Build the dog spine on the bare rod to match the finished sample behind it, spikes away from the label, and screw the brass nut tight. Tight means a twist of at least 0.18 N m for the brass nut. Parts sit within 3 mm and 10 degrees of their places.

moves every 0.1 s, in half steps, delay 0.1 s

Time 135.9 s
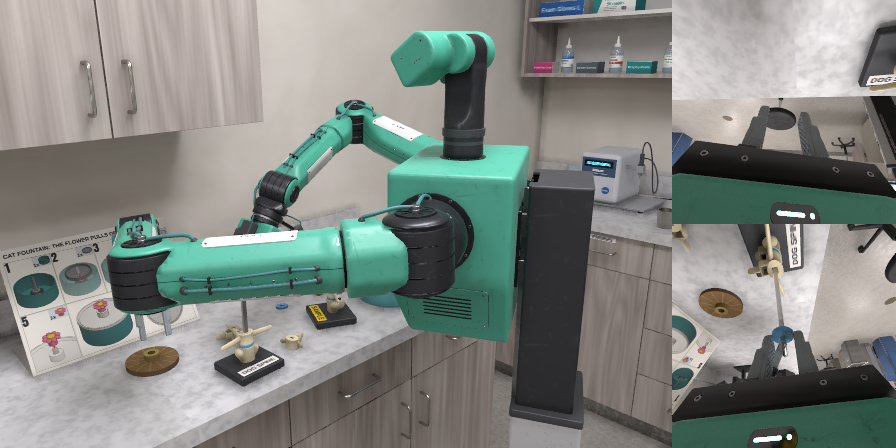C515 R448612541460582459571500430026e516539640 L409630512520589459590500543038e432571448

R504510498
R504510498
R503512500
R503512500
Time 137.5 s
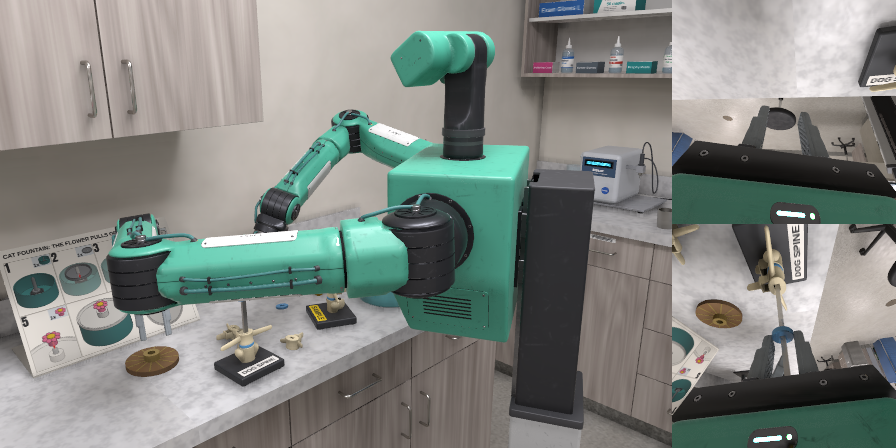C515 R448622541460582459571500430026e514545640 L409630512520589459590500543038e432571448

R504512498
R503510500
R503510500
R503510500
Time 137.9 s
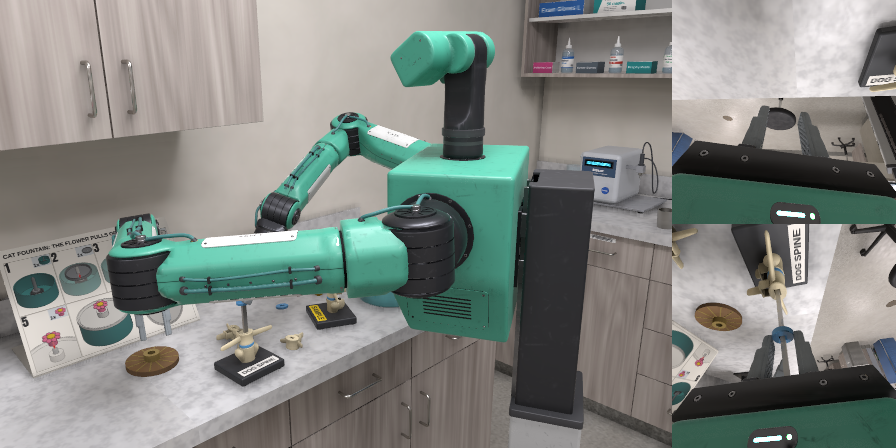C515 R448625541460582459571500430026e513547640 L409630512520589459590500543038e432571448

R503510500
R503510500
R503512500
R503512500
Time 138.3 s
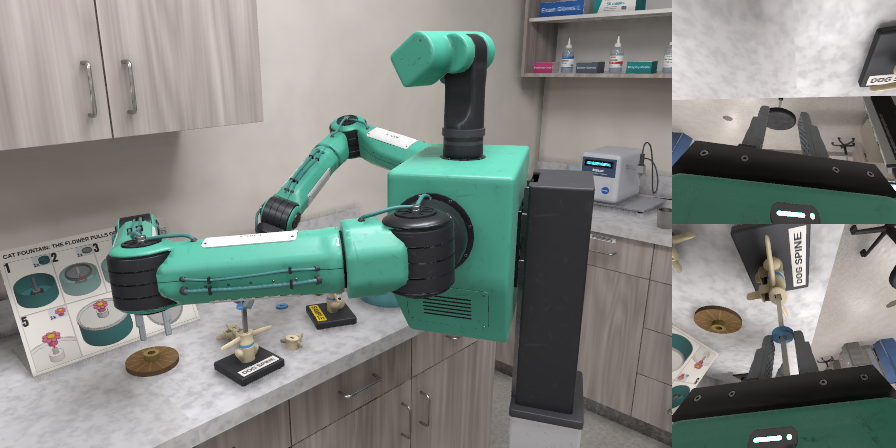C515 R448627541460582459571500430026e513549639 L409630512520589459590500543038e432571448

R503510500
R503510500
R503510500
R503510500
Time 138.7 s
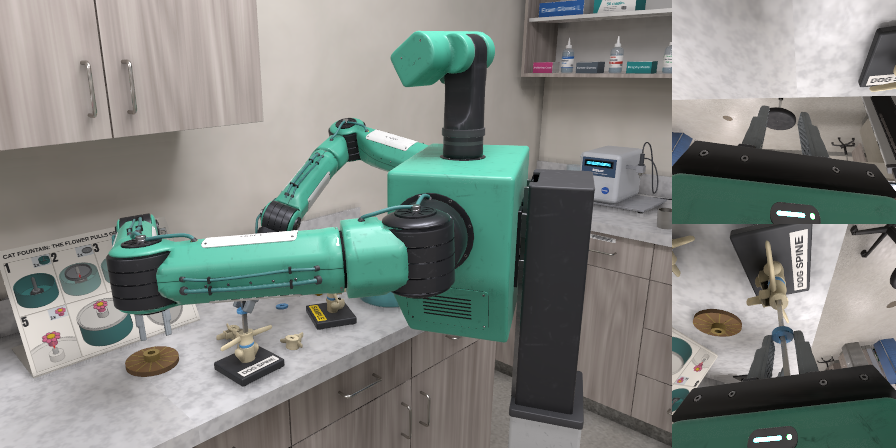C515 R448630541460582459571500430026e512551640 L409630512520589459590500543038e432571448

R503510500
R503510500
R503510500
R503510500
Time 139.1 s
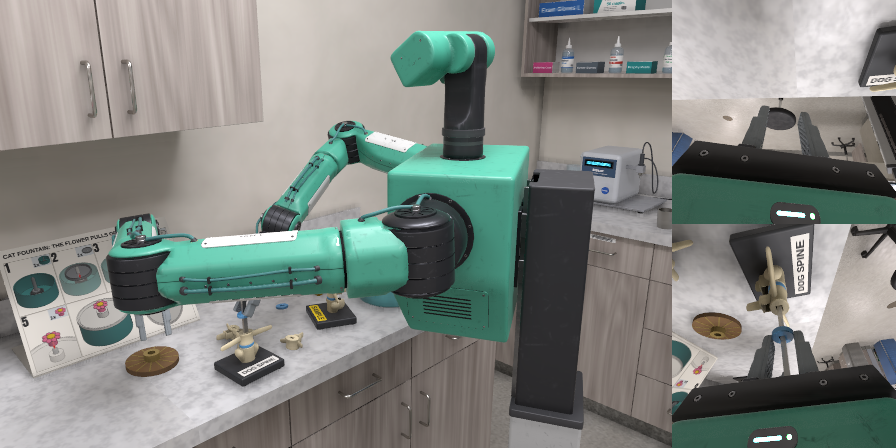C515 R448632541460582459571500430026e512553639 L409630512520589459590500543038e432571448

R503510500
R503510500
R504510498
R504510498
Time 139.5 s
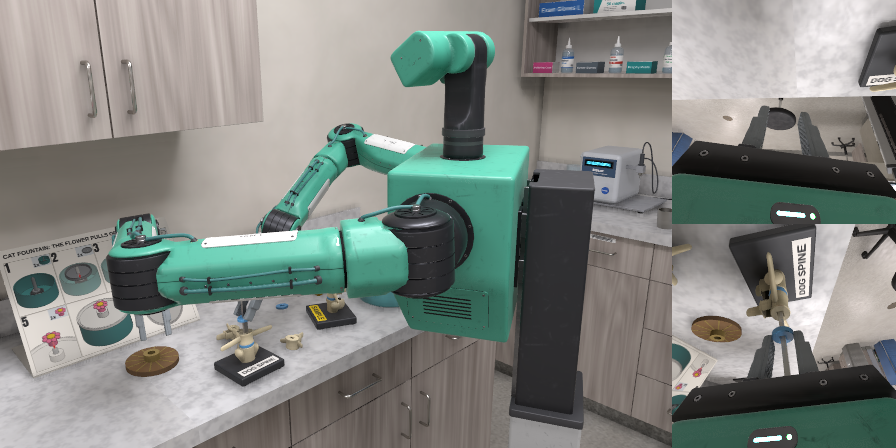C515 R448635541460582459571500430026e512555639 L409630512520589459590500543038e432571448

R503510500
R503510500
R503510500
R503512500
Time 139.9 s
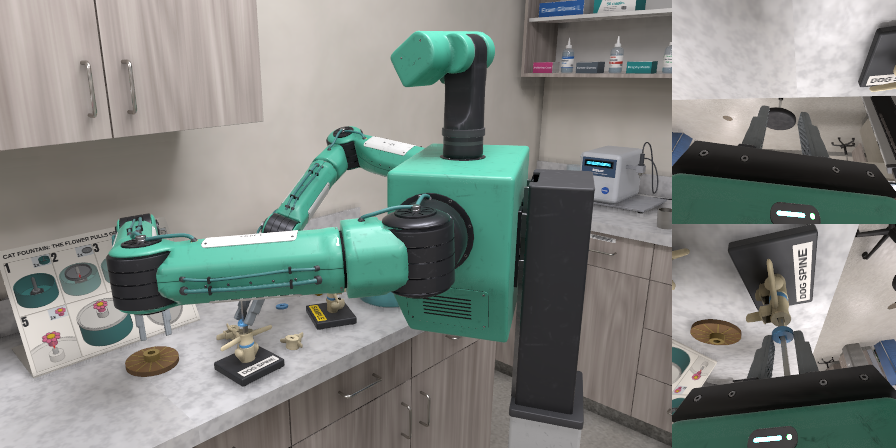C515 R448637541460582459571500430026e511556639 L409630512520589459590500543038e432571448

R503512500
R503510500
R503508500
R503506500
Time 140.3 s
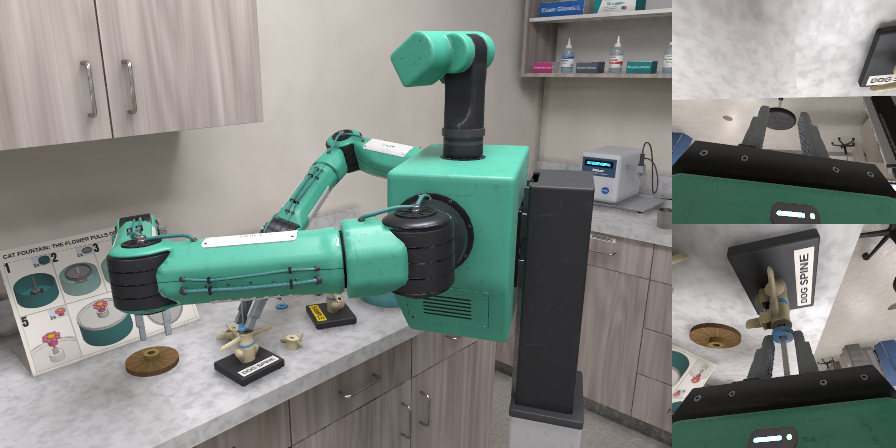C515 R448640541460582459571500430026e511558639 L409630512520589459590500543038e432571448

R503506500
R503504500
R503504500
hold
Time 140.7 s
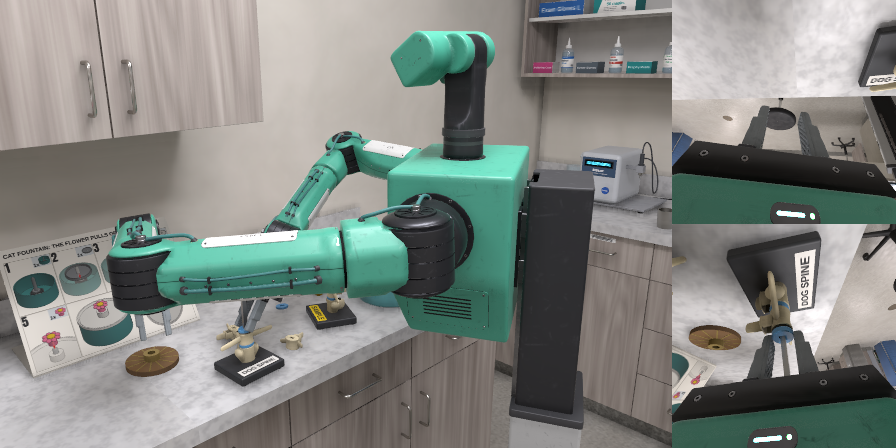C515 R448641541460582459571500430026e511559639 L409630512520589459590500543038e432571448

hold
R503500500
R503502500
hold
R503502500
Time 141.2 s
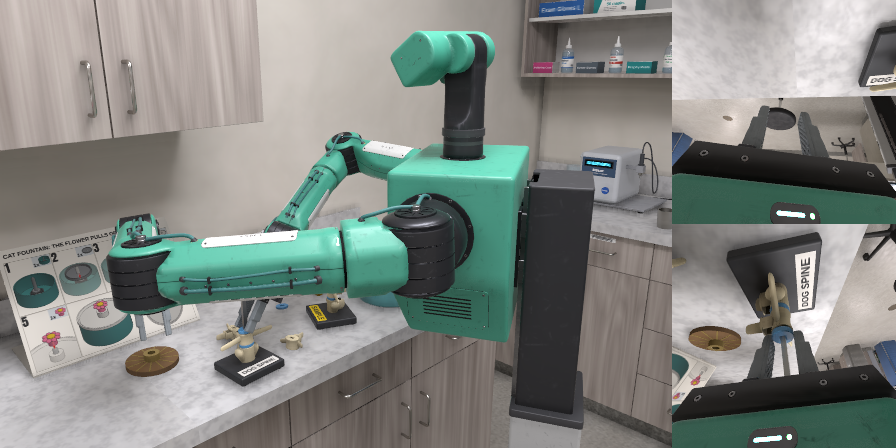C515 R448642541460582459571500430026e511560639 L409630512520589459590500543038e432571448

hold
R503498500
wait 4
R503498500500500500514
R503498500500500500511
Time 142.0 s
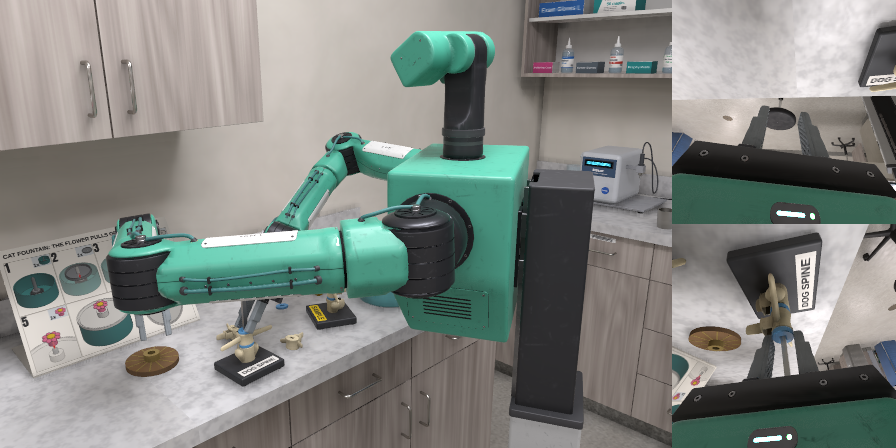C515 R448642541460582459571500430026e511560639 L409630512520589459590500543038e432571448

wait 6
R503500500
hold
hold
hold
R512476507
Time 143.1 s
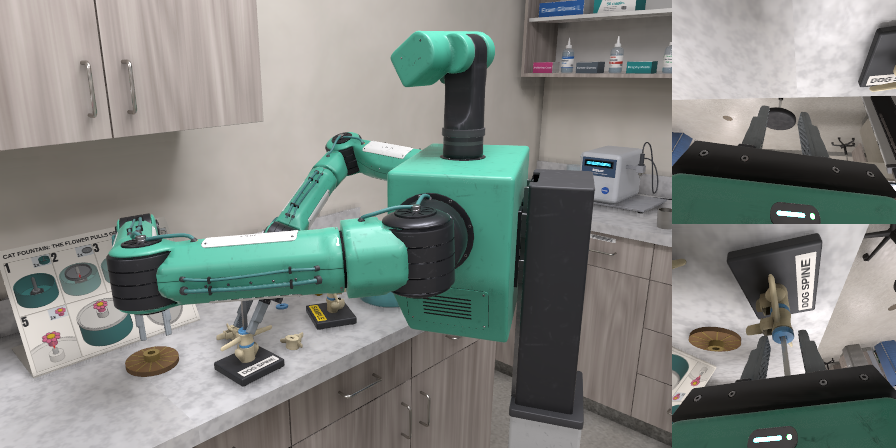C515 R448642541460582459571500430037e511560639 L409630512520589459590500543038e432571448

R521450516
R528424529
R531410541e555436534
R530404553
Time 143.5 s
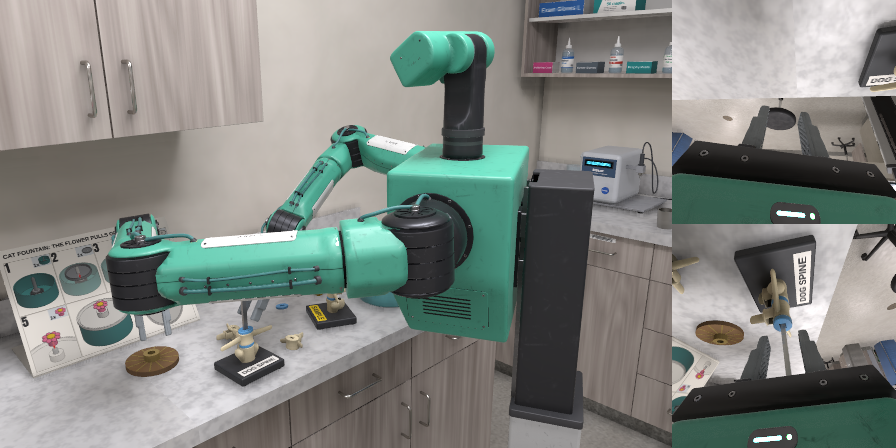C515 R452630546460582459571500430037e519550645 L409630512520589459590500543038e432571448

R530404560
R531412569
R529420577501502498493e593470540
R525434589502504497500
